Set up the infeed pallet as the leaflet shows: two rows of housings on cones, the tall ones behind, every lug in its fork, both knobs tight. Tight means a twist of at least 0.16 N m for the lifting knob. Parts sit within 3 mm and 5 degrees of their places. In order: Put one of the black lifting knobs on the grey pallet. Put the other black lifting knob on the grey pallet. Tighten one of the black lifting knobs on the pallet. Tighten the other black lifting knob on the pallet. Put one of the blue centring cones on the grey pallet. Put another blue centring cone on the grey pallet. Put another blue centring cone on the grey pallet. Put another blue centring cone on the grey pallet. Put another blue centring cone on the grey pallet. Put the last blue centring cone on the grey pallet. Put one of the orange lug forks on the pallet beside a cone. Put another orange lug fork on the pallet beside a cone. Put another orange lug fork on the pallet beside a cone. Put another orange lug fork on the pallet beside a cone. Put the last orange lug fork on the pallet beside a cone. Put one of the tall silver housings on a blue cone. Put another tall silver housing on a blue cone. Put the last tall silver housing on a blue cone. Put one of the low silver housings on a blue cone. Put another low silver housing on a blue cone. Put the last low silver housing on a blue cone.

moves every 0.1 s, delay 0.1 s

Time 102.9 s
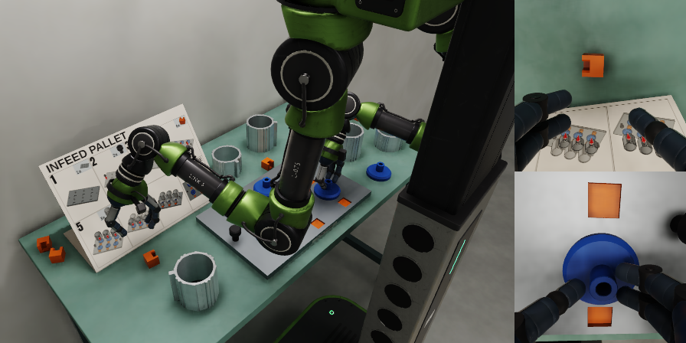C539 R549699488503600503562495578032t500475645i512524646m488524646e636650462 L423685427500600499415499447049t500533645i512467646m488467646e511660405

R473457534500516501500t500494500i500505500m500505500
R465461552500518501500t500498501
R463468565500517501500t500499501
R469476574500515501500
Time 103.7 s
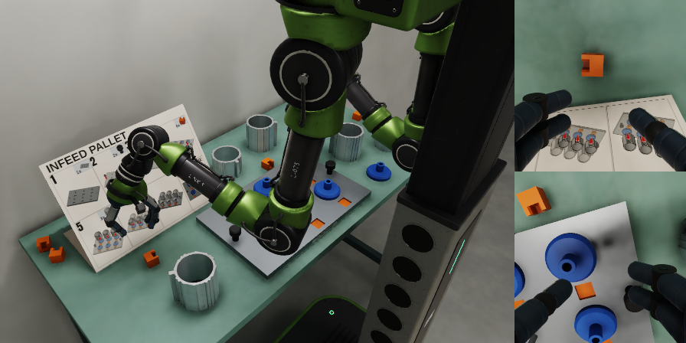C539 R534681524501600501584498554047t500467646i512532646m488531646e604660474 L422685428500600499415499447049t500533645i512467646m488467646e511660405

R532494578504518505500
R547496570504519505500
R559498561505519505500
R570499547506520505500
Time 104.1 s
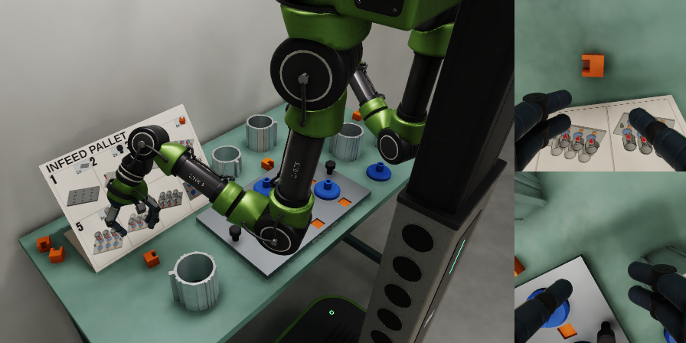C539 R544679549497600504593502537047t500467646i512532646m488531646e596661482 L422685428500600499415499447049t500533645i512467646m488467646e512660405

R578501533507521504500
R583502514507522503500
R584504497506522502500
R580506477506521501500
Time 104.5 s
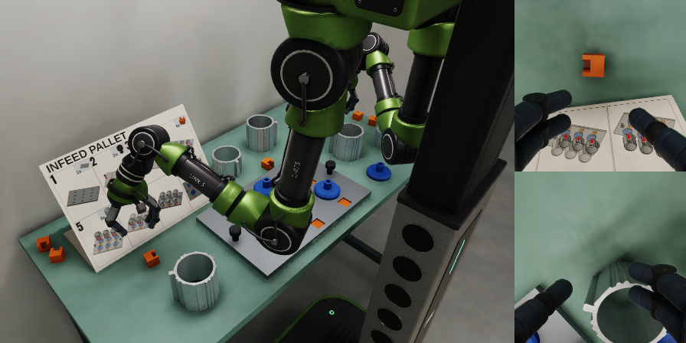C539 R568679559493599512599505515047t500467646i512532646m488531646e596661479 L423685428500600499415499447049t500533645i512467646m488467646e512660405

R574509461505520499500
R562511444503519497500
R549514433500517496500
R533519424495514496500
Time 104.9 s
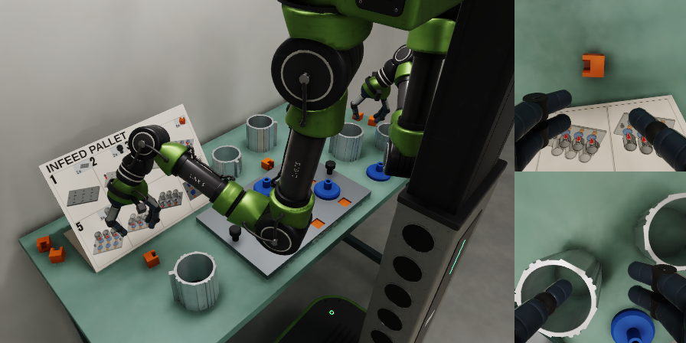C539 R591682548496598518600506493047t500467646i512532646m488531646e591659462 L423685428500600499415499447049t500533645i512467646m488467646e511660405

R519524422491511496500
R507531429487509497500
R499535440485507499500
R497533458488507501500
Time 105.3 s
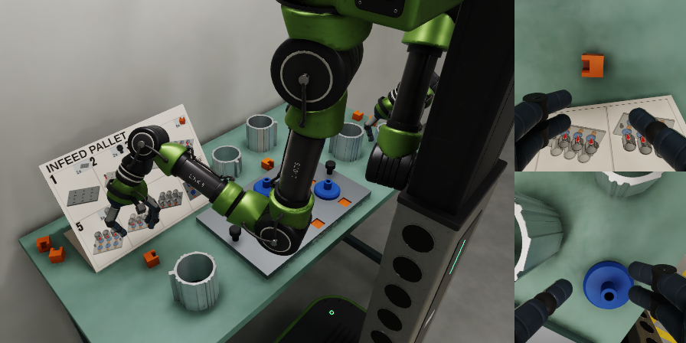C539 R597689525501600509598501481047t500467646i512532646m488531646e576651443 L422685427500600499415499447049t500533645i512467646m488467646e511660405

R498527475492507501500
R499517488
R500509494
hold
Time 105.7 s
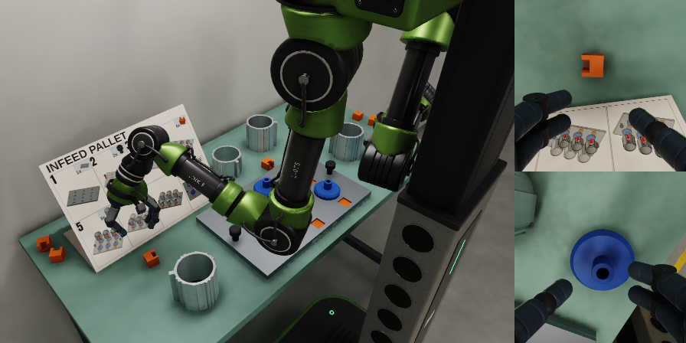C539 R596697517500600500597500474047t500467646i512532646m488531646e570646438 L422685427500600499415499447049t500533645i512467646m488467646e511660405

hold
hold
R501505501
R502510501
